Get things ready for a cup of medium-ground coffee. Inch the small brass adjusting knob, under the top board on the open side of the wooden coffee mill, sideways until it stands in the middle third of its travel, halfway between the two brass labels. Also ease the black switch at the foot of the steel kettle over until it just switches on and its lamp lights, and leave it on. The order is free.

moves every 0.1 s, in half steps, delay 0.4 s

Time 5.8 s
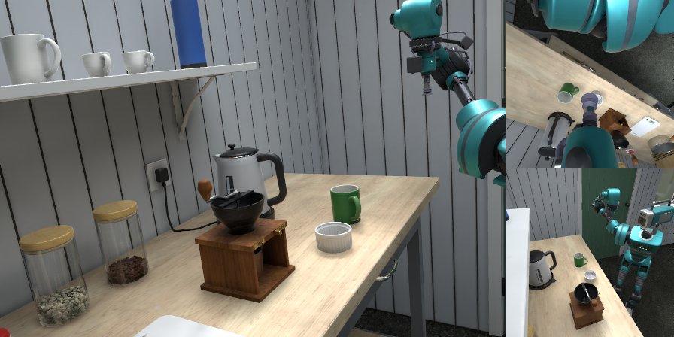C513 R598525504499600501521501402040e634514554

hold
R489506504501504502500
R471516509502508503500
R445530517503512505500
R423540522505518509500
R413546526506522510500
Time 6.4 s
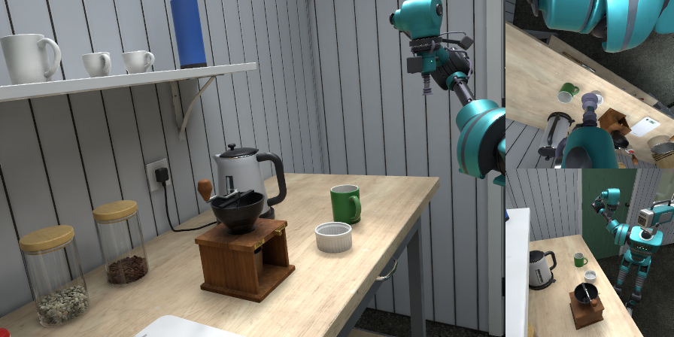C513 R598525504499600501521501402040e634514554

R411550525507524512500
R409552526507524512500e474496494
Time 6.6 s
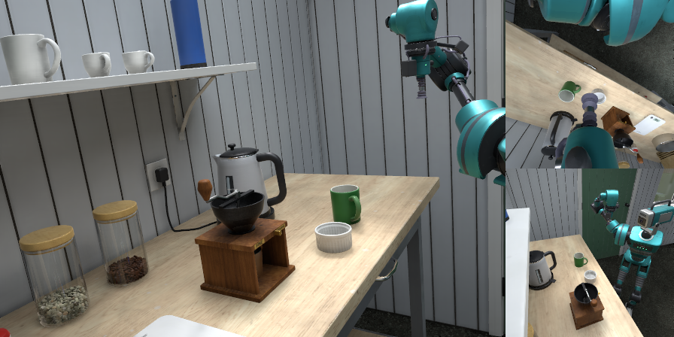C513 R594527505498600502517502401040e633515555

R406550525507524512500
R405550523507524512500
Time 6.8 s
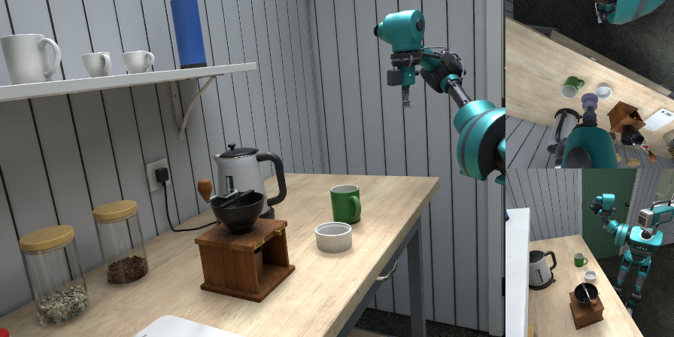C513 R584532508495600504509505401040e629516555

R404554522507524512500
R403552523505524513500
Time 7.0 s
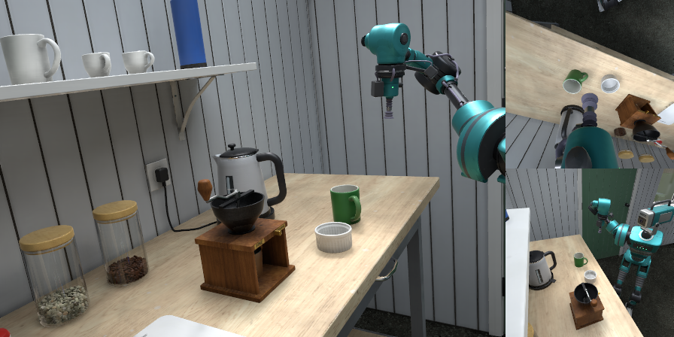C513 R574538511491599507500507400040e626516555

R399550524506524515500
R397548525508524514500
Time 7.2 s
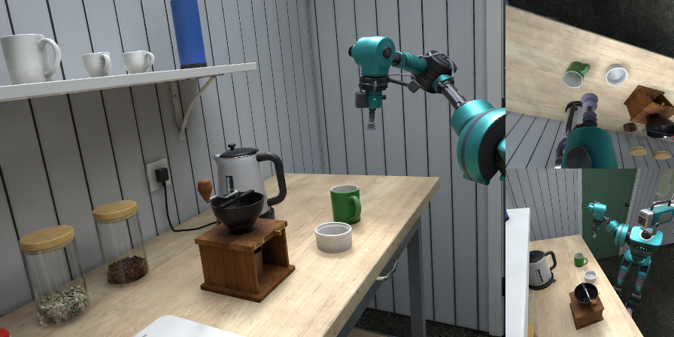C513 R564544513488599511490510401040e622515554

R397548525507524512500
R402550525507524512500
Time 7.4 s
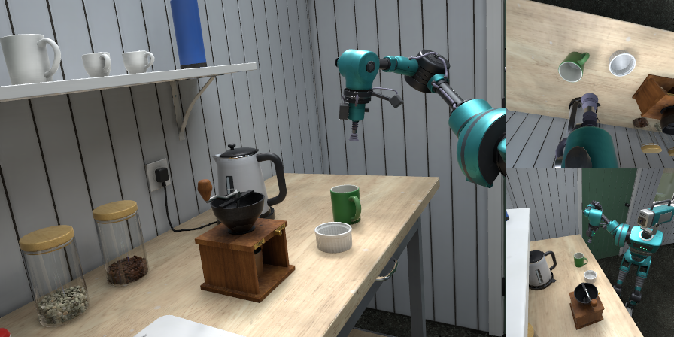C513 R556548515486598514483511402040e617514552

R407552522506524515500
R409550521506522515500
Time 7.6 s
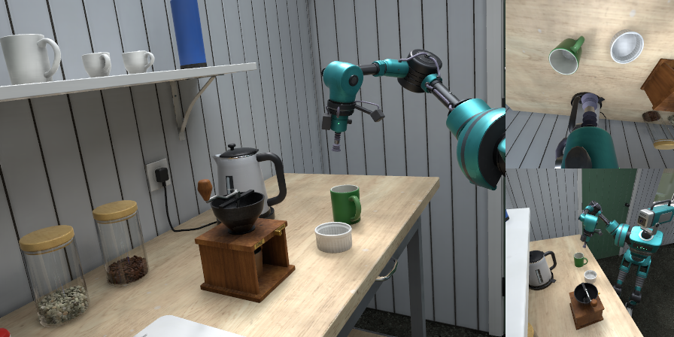C513 R542555519482597519471513405040e611513549

R408550524507522512500
R409550526507524512500e428538465
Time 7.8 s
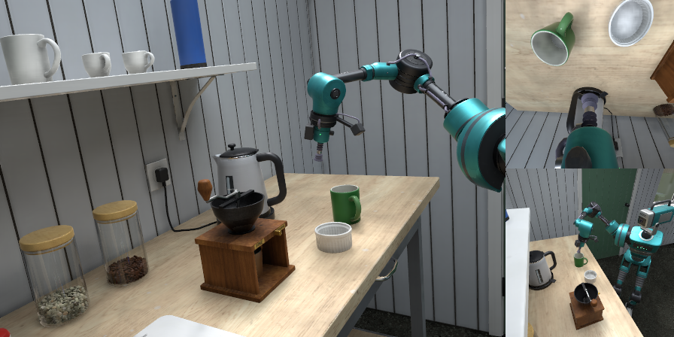C513 R530561522481595523462514409040e603513545

R409548526505524513500e428550465
R412544524505522513500e434556464
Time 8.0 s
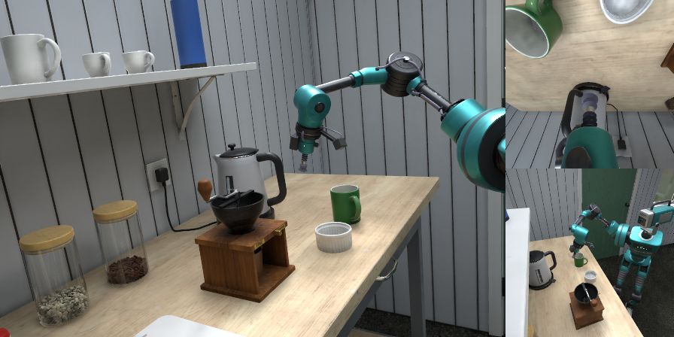C513 R520567525479594527453514413040e596513541

R422538516506518510500e438556459
R440528511505514509500e453544462
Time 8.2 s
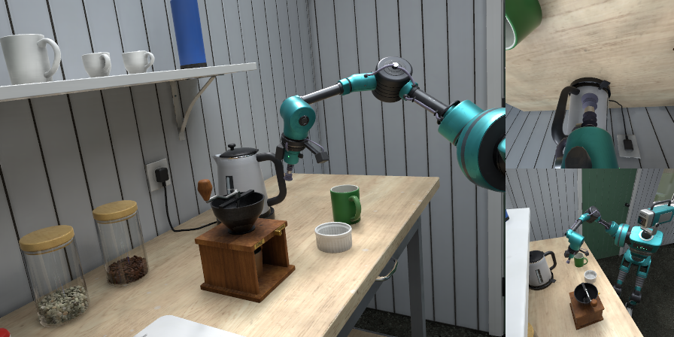C513 R510572528478592532445515418040e588516537

R461520508502508508500
R478512506501504506500
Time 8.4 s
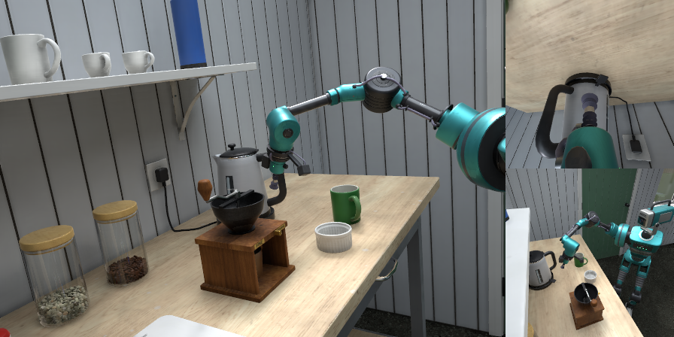C513 R502576530477591535438514422040e580521533

R489508504502504503500
hold
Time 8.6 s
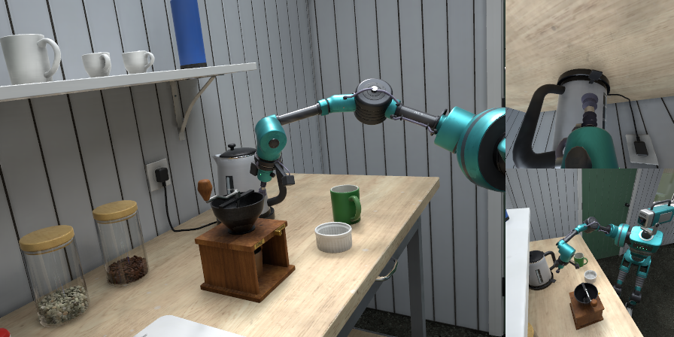C513 R492582532477589539431514429040e572528528

R497502499500500500500
R500500500
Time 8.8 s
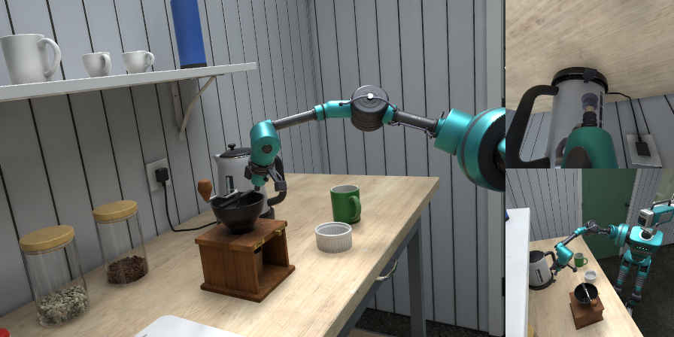C513 R489584533476588540429512430040e569532526

hold
R500500500
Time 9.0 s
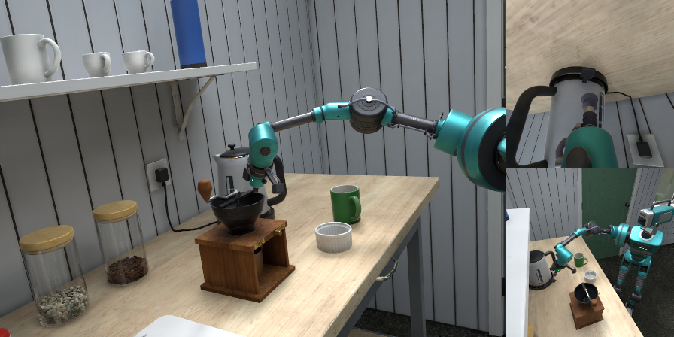C513 R488584534476588541428512431040e568533524

R497512504
R493532508
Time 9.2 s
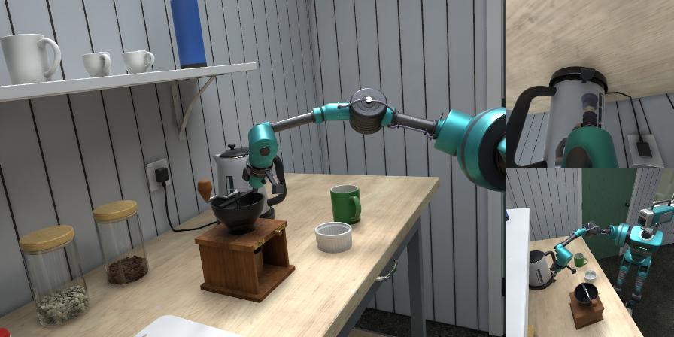C513 R488584534476588541428512431040e568533524

R492546511
R495554512
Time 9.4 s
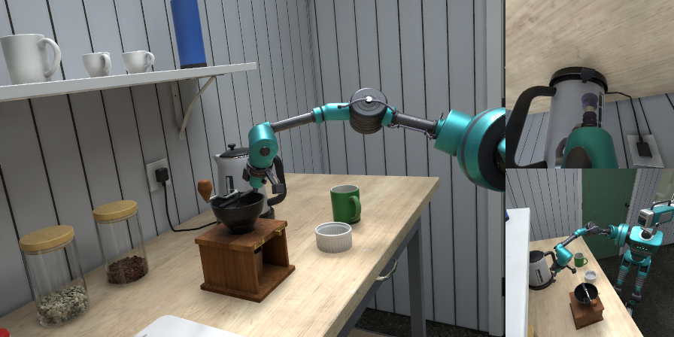C513 R488584534476588541428512431040e568533524

R498548508
R500534504
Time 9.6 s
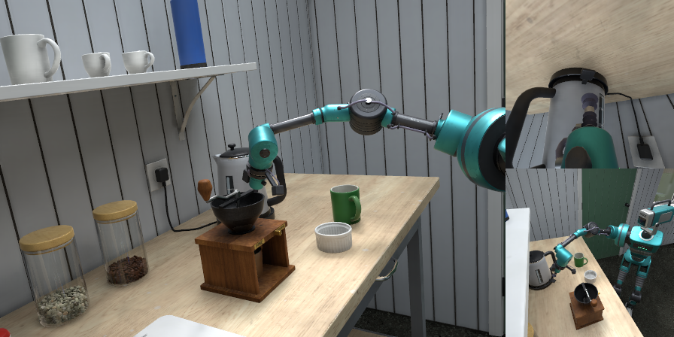C513 R487585534476588541428512431040e567534524

R503520501
R502514499
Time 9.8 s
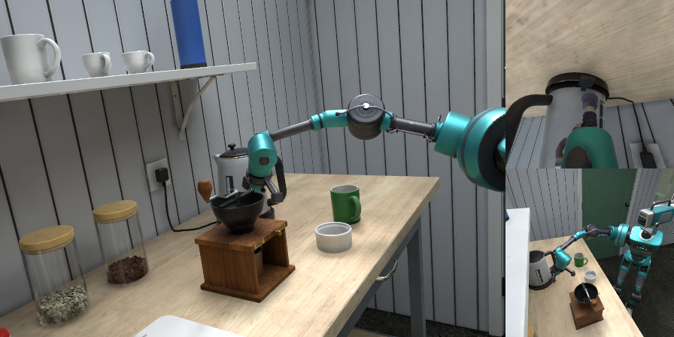C513 R486592536476588541428512431040e566537524

R500510500
R500510500
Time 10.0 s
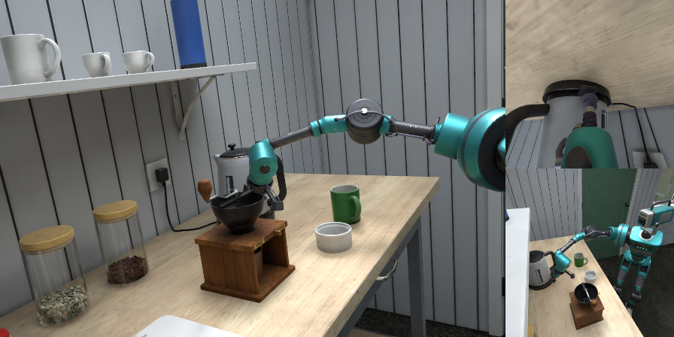C513 R486596536476588541428512431040e566539525

R501510502
R499508503
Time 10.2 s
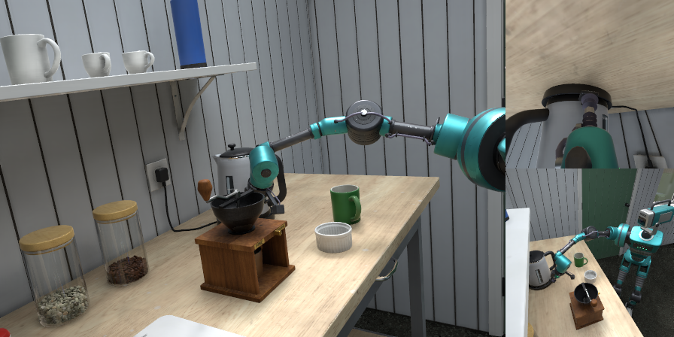C513 R487599536476588541428512431040e565540525

R498506501
hold
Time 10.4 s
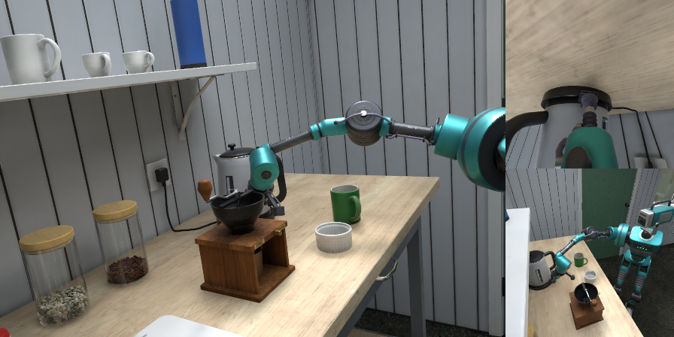C513 R487600536476588541428512431040e565541525

hold
R502498499
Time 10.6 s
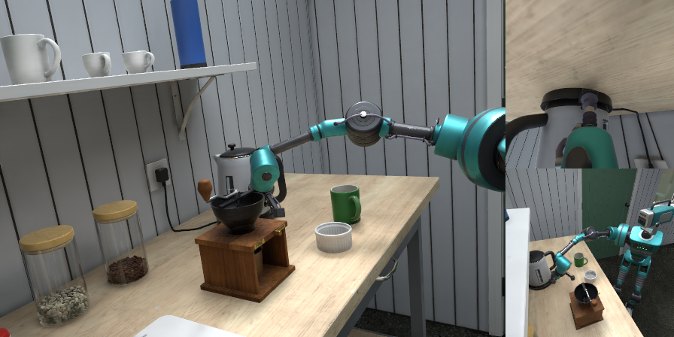C513 R487601537476588541428512431040e565541525

R507482492497498502500
R514462483494498506500
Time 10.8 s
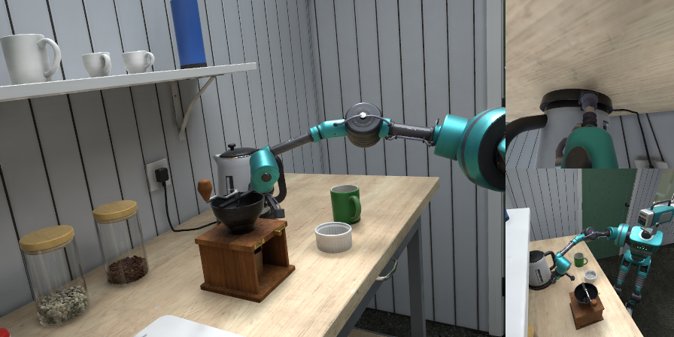C513 R486602537476588541428512431040e565542525

R524444466491498508500
R536438445489496509500
R543444430488494511500
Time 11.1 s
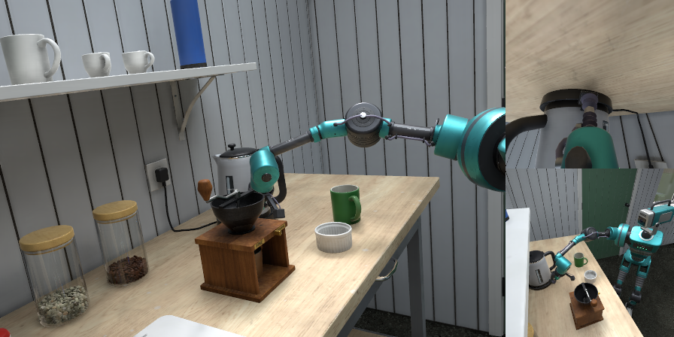C513 R486601537476588541428512431040e565542525

R549452420485494511500e541450520
R550460413487496510500e534468520
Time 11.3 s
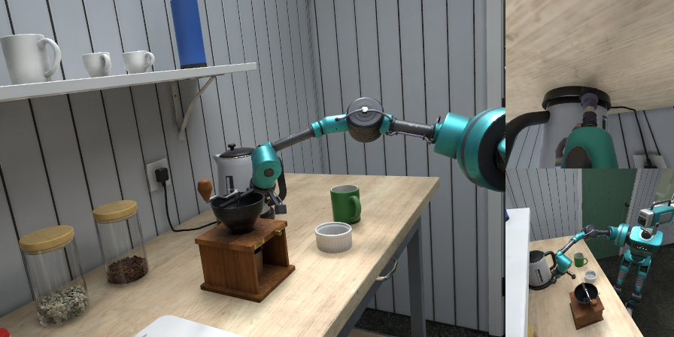C513 R488597535474588539429509430040e567537527

R546464410487496510500e526478513
R541466406487496510500e517478502
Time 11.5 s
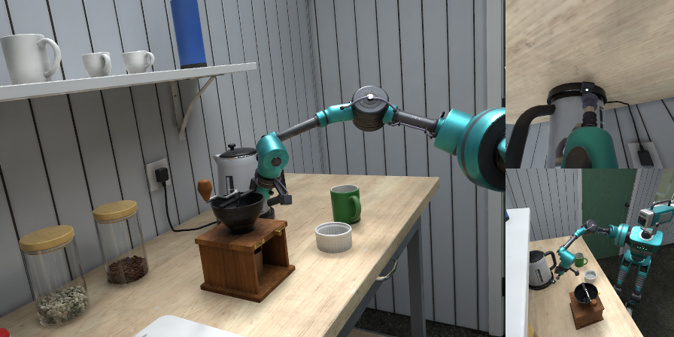C513 R492590529470589534430504429040e572530529

R539470402487496510500e507486496
R533472399487494510500e498494492
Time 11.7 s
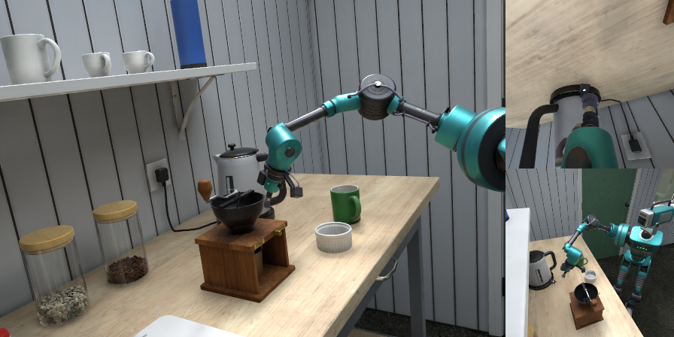C513 R497585520465589529431496427040e576524531

R526476396485494511500e490498483
R517486394484494512500e480506477
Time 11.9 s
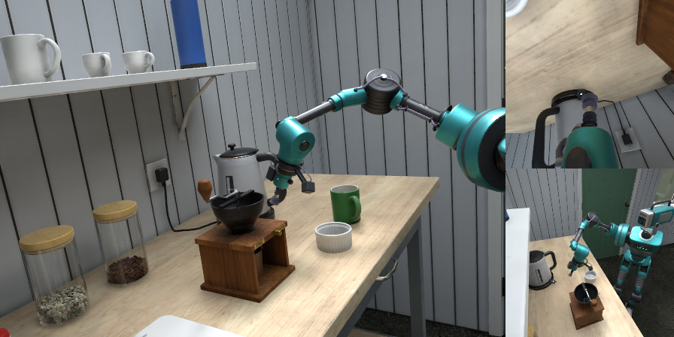C513 R502581510460589524433490427040e579522533

R509496397484494512500e471514473
R499502409485494511500e468520472
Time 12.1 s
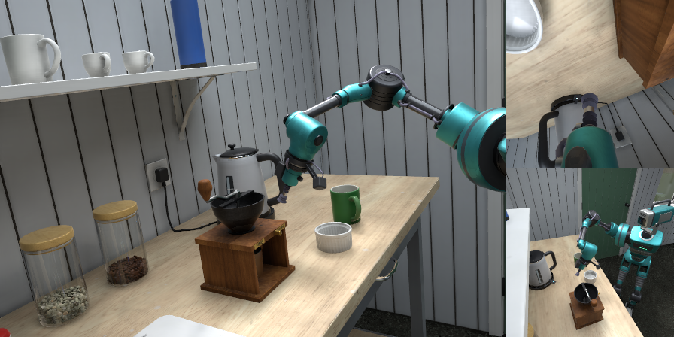C513 R507577499456588519435484426040e580520532

R494504423487494510500e469524474
R490504446491496508500e478520480
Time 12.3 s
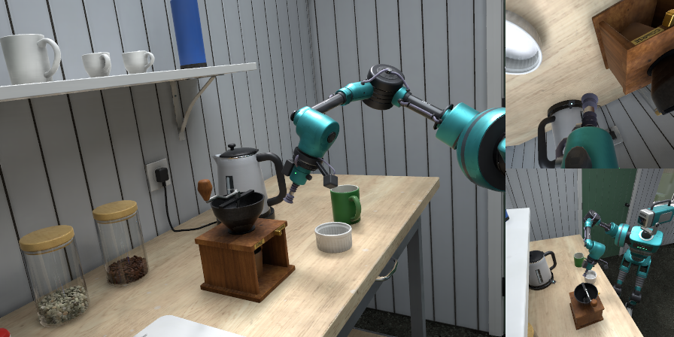C513 R510574487452587514437477426040e579519531

R490506466494498506500e485514485
R493504483e490514494
